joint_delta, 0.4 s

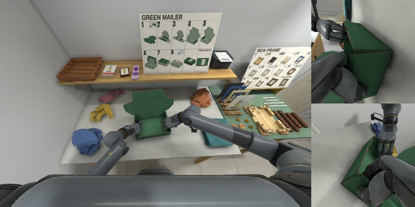R joints 21 54 -55 115 69 -47 -54, 419 -93 49, 18 3 -98, -14 99 0, 3, tips 16 39 121, 25 58 123, 6 59 122, -14 60 120. L joints -22 30 -33 118 16 -24 -66, 436 137 46, 74 12 -66, -16 99 0, 8, tips 14 -35 122, 25 -61 123, 6 -59 123, -14 -59 121. Torso joints 768. Base. Head 0 53. Camera 119 0 715, 60 0 -80, 0 -100 0

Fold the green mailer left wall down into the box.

R501492494484502501493497t505528487i499484493m500494498r500496499 L504500501503500489503492t510471487i499516494m500507497r500500500 B500500500
